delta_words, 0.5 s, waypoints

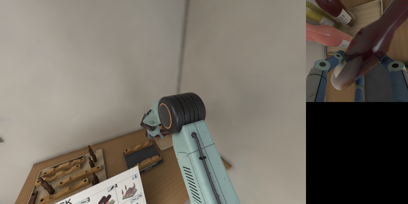R 28 585 648, 22 82 52, -9 55 -83, 68, tips 0 -37 154, 31 27 152, -37 29 153. Base. Camera 743, 0 44 90, 100 0 0

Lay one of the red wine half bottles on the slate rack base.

R left 35 near 19 tipnear 5 cw 25 tipleft 24 close 15t500528493i489482497m517479497
